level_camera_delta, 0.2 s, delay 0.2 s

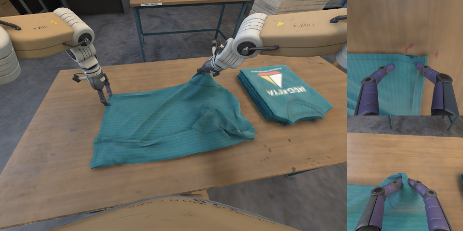R 149 382 530, -11 74 66, 99 0 16, 2, tips 0 -10 147, 0 9 147. L -304 450 421, 0 100 0, -16 0 99, 45, tips 0 32 146, 0 -31 146. Base. Head 0 54. Camera 481, 0 81 58, 100 0 0

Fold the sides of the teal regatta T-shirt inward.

R500500500500500500498t500527484i500464476 L500507500500500500501t500500500i500500500 B500500500 E500500
